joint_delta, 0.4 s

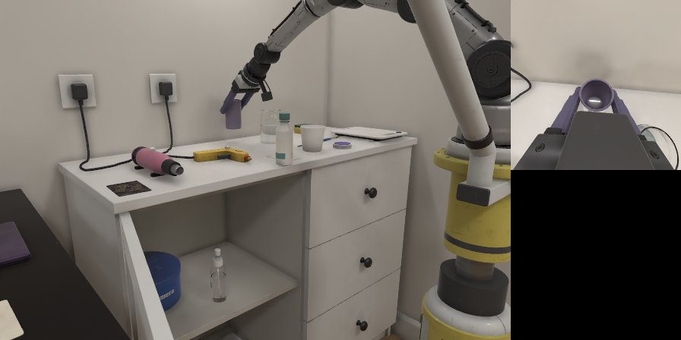R joints 0 48 17 55 0 13 -1, 758 1 477, 73 0 -68, 0 -100 0, 52. Camera -240 711 583, 75 -61 -24, -63 -78 -1

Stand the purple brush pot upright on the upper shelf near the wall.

R501288602716532394467490
